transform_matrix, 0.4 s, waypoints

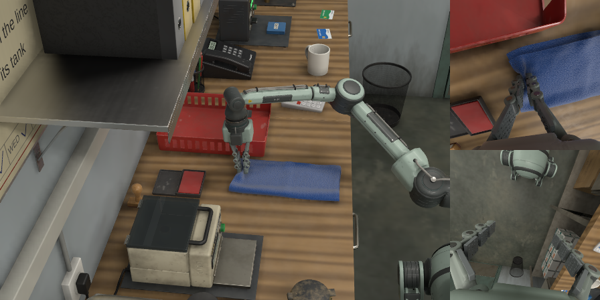R 481 28 242, 0 0 -100, 0 100 0, 116. L 193 739 24, 0 -9 -100, 0 -100 9, 7. Camera -1293 550 1256, 78 13 -61, 14 -99 -3
right matrix: -1.000 -0.001 0.000 0.481 -0.001 1.000 0.000 0.028 0.000 0.000 -1.000 0.242; gripper: 0.116
left matrix: 1.000 -0.005 -0.004 0.193 -0.005 -0.996 -0.090 0.739 -0.004 0.090 -0.996 0.024; gripper: 0.007

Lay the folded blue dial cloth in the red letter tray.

right matrix: -1.000 -0.001 0.000 0.481 -0.001 1.000 0.000 0.029 0.000 0.000 -1.000 0.242
left matrix: 1.000 0.002 -0.002 0.229 0.002 -0.993 0.120 0.678 -0.002 -0.120 -0.993 0.165; gripper: 0.005
